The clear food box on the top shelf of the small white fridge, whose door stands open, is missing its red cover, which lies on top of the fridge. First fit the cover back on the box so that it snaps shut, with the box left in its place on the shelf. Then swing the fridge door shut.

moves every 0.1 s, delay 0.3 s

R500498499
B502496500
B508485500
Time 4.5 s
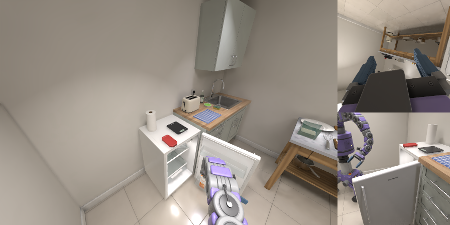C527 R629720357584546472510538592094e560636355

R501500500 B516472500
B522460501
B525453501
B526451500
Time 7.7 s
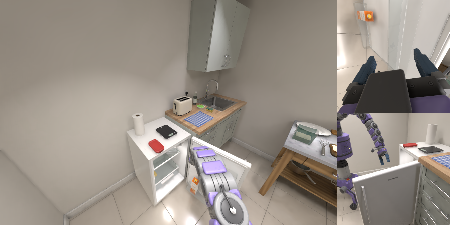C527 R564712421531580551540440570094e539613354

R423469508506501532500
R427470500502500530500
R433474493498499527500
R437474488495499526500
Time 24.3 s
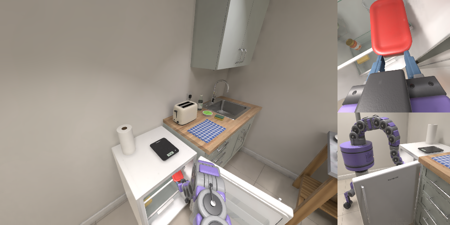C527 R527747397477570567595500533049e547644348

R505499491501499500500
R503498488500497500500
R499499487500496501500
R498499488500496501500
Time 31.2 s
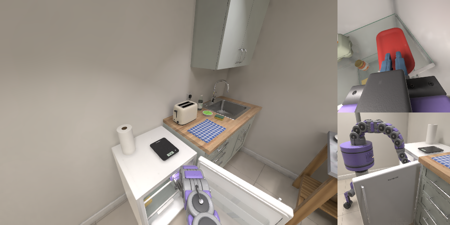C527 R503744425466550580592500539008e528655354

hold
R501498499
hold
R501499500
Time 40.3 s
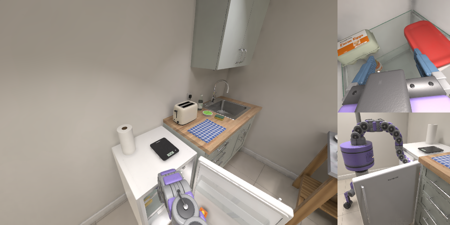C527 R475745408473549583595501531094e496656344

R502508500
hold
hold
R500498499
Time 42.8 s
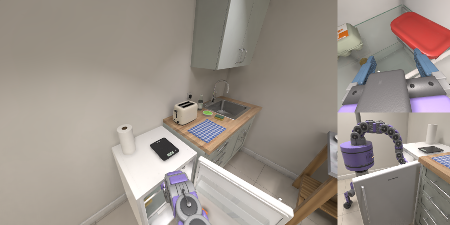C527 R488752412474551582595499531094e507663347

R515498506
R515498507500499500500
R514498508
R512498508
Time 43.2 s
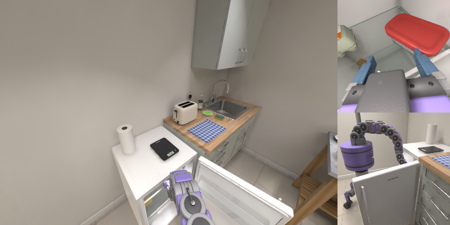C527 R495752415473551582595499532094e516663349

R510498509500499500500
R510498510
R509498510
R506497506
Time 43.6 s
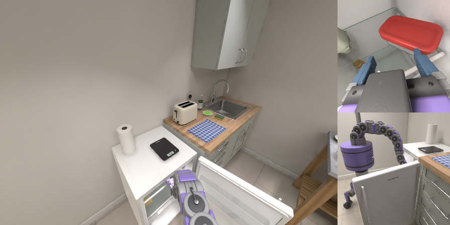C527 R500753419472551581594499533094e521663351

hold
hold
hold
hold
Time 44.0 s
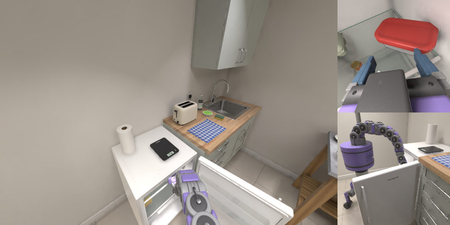C527 R502752422472551581594499533094e524664352

R502499501
R504500502
R506500503500500501500
R500498499
R500498498
R500499500500500500500
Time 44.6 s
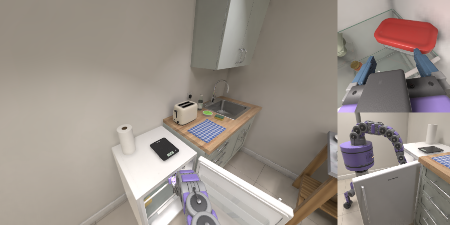C527 R503752422471551581594499534093e524664352

hold
hold
hold
R502499499
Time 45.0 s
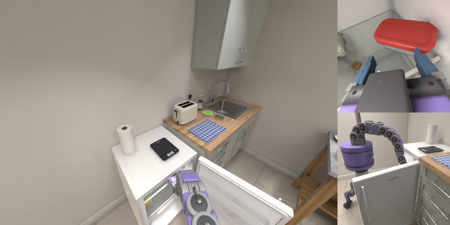C527 R503752422471550581594499534094e524664352

R505499498
R507499498
R507498499
R507498498
R506498498
R506498498
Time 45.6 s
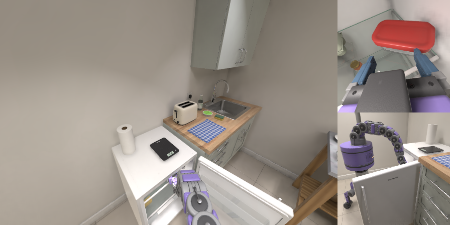C527 R505753422471550581594499533094e526664352

R506498499
R506498499
R506498499
R506498500
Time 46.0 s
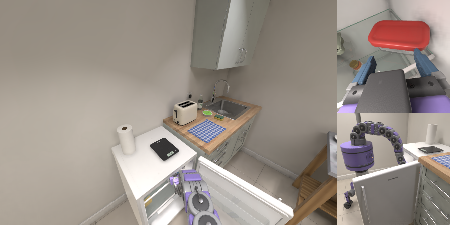C527 R507753421471551581594499533094e528664352

hold
hold
hold
hold
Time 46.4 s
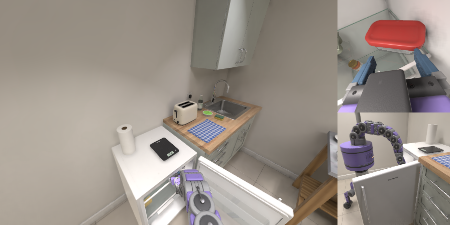C527 R509753421471551581594499533094e530664352

R499496490500500500496
R496493479500500500466
R490489470
R485489463500500500460
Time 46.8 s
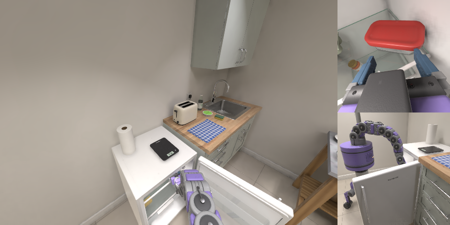C527 R509752420471551581594499533094e530664352

R482484463500500500460
R483482465500500500460
R483484463500499501460
R484485466500499501460
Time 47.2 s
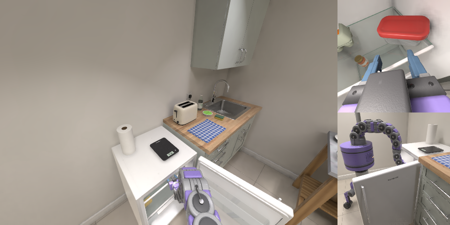C527 R504748407472551581594499533059e527658349

R490491480500500500463
R498497493
hold
R501499499
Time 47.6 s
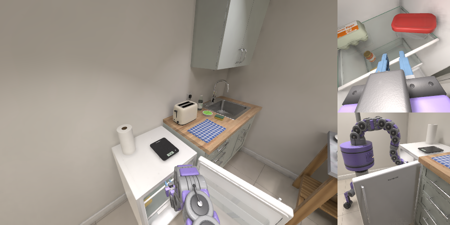C527 R497741392471551581594500534023e520651344

hold
hold
hold
R501499499
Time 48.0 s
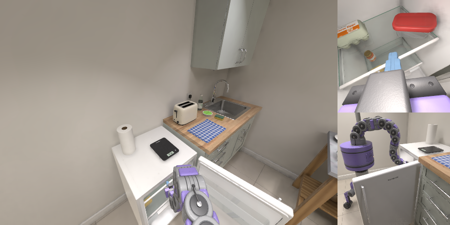C527 R497741392471551581594499534000e519651343

hold
R500499499
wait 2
B499497500
B494488500
B488474500
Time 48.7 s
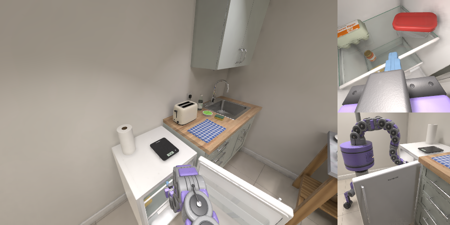C527 R497741392471551581594499534000e518651343

B483461500
B479452500
B476448500
B475447500
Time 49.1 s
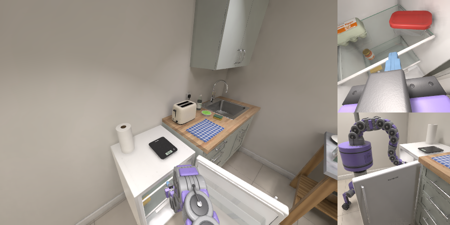C527 R500741392472551581594499533000e521650344

B476450500
B479456500
B483465500
B489477500
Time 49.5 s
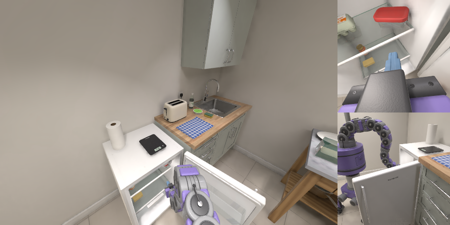C527 R498741392471551581594500533000e519651344

B495490500
hold
B500500500
B499498500
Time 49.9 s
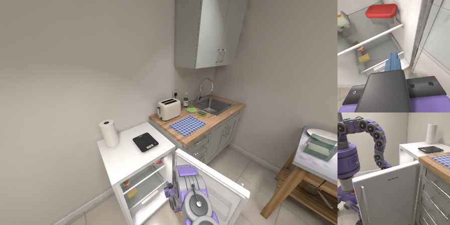C527 R494741392471550581594500534000e514651344

B499495500
B498494500
B498494500
B498494500
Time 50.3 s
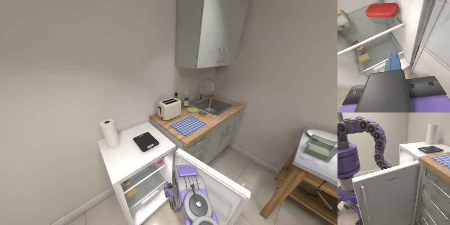C527 R497741392472551581594499534000e519651344

B497494500
B496494500
B496493500
B496492500
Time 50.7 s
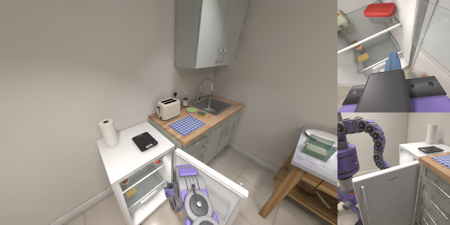C527 R497741392471551581594499534000e518651343

B496491500
B496491500
B496491501
B496491500
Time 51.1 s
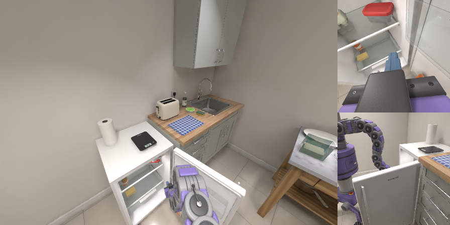C527 R497741392471551581594499534000e518651344

B496490500
B495490500
B495490500
R501498499 B496491500
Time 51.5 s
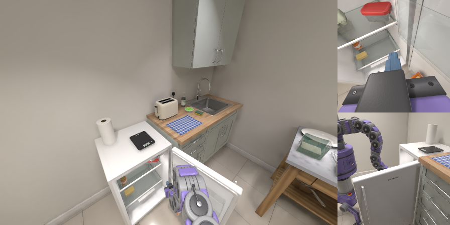C527 R497741392471551581594499534000e519651343

B496491500
B496491500
B496492500
B496492500
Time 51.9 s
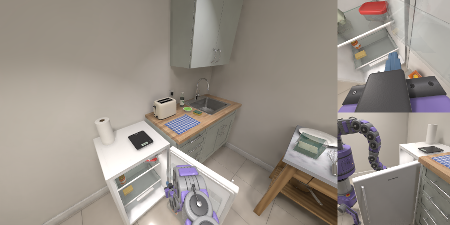C527 R497741392471551581594499534000e518651344

B497493500
B497493500
B497494500
B498495500
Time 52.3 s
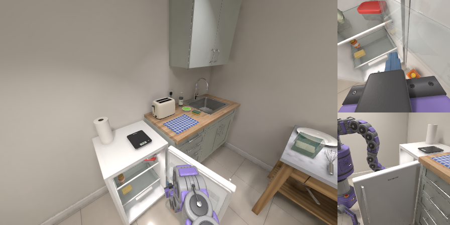C527 R497741392471551581594499534000e519651344

B498496500
B499497500
B499498500
hold
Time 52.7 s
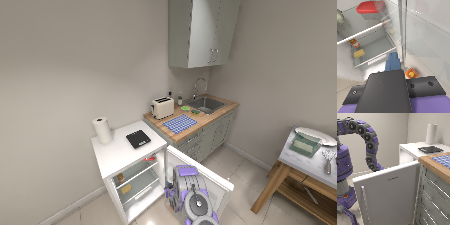C527 R497741392471551581594499534000e518651343

hold
hold
B500499500
hold
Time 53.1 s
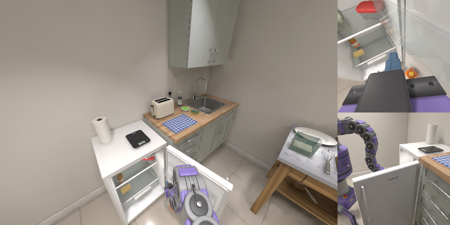C527 R497741392471551581594499534000e518651344

B499498500
hold
B499498500
B499498500
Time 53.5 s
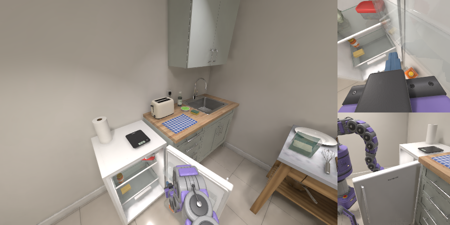C527 R497741392471551581594499534000e519651343

B499498500
B499497500
B499497500
B498497500
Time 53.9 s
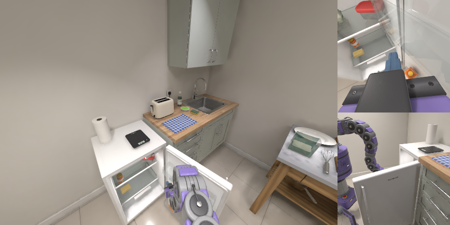C527 R497741392471551581594499534000e519651343

B498496500
B498496500
B498496500
B498496500
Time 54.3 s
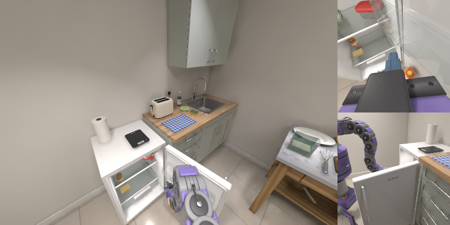C527 R497741392471551581594499534000e519651344

B498496500
B498496500
B498495500
B498495500
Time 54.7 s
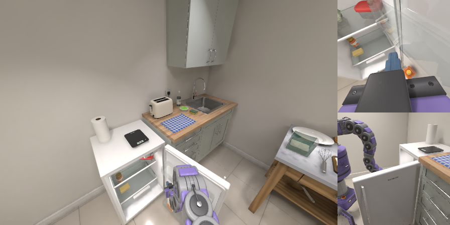C527 R497741392471551581594499534000e519651344

B498495500
B498495500
B498495500
B498495500
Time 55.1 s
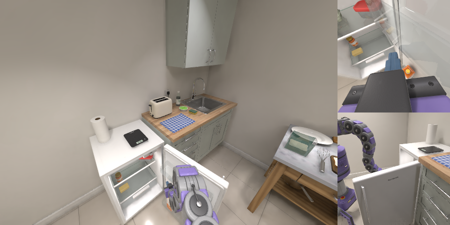C527 R497741392472551581594499533000e519651343

B498495500
B498495500
B497495500
B497496500
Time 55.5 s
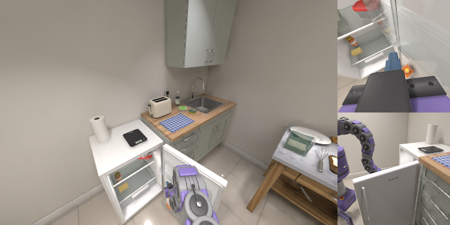C527 R497741392472551581594499533000e518651343

B498496500
B498495500
B498495500
B498496500
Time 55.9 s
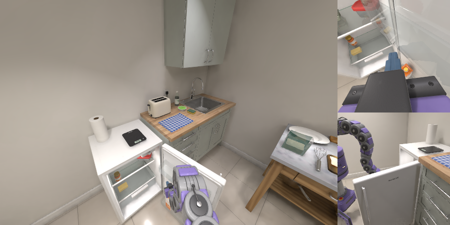C527 R497741392472551581594499533000e518651344

B498496500
B498496500
B498496500
B499497500
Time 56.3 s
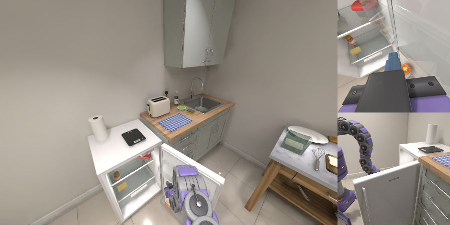C527 R497741392472551581594499533000e519651343

B499497500
B499497500
B499497500
B499497500
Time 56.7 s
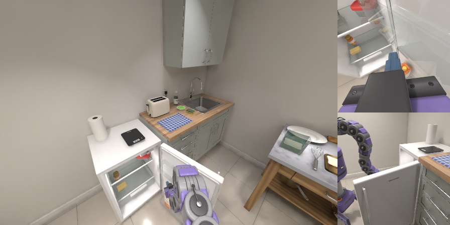C527 R497741392472551581594499533000e519651343

B499498500
B499498500
hold
B499499500
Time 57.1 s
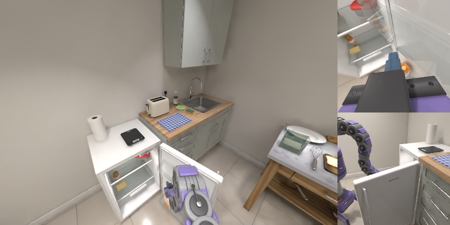C527 R497741392472551581594499533000e518651343

hold
hold
hold
B499497500
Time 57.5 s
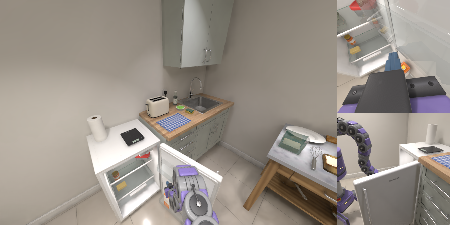C527 R497741392472551581594499533000e519651343

B498495500
B498496500
hold
hold
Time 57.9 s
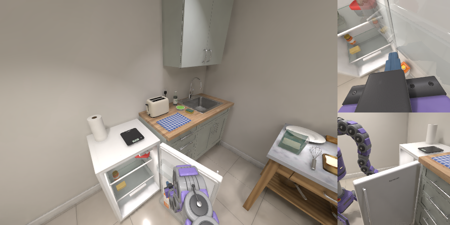C527 R498741392471551581594499534000e519651343

hold
R502486490498493497500
R504473481496486494500
R506467478495483494500
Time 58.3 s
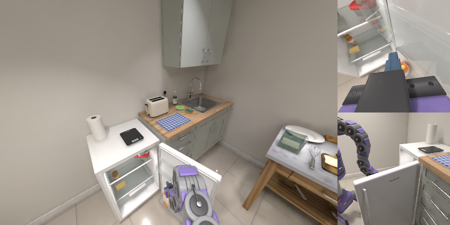C527 R497741392471551581594499533000e518651343

R506468477494482493500
R506467477495482493500
R506468477495482493500
R506469477494482493500
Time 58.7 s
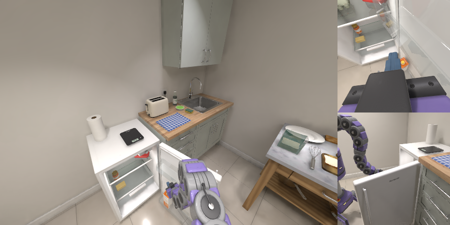C527 R499731384461558572586494551000e525638343

R506468477494482493500
R506469476494483493500
R506469476494483493500
R507468475494482493500
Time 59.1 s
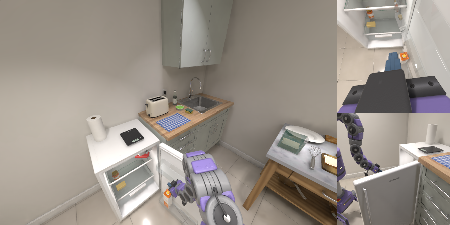C527 R501716373450569552566491575000e531613339

R508465474495482493500
R509465476495483493500
R510468477494483493500
R512470479494482493500
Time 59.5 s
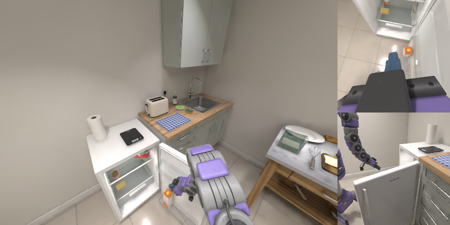C527 R504704364447577536546491588000e533599335

R513472481494482493500
R517474487495483492500
R521477491495485493500
R527478498496495497500
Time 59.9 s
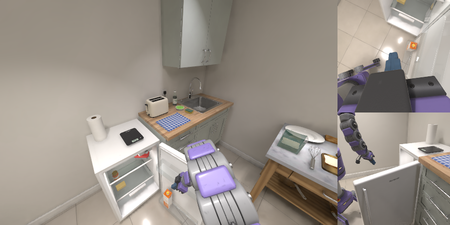C527 R509689355450585514518495598000e528581326

R533481506498505500500
R539485513499510502500
R544487519500511502500
R546488523501511502500
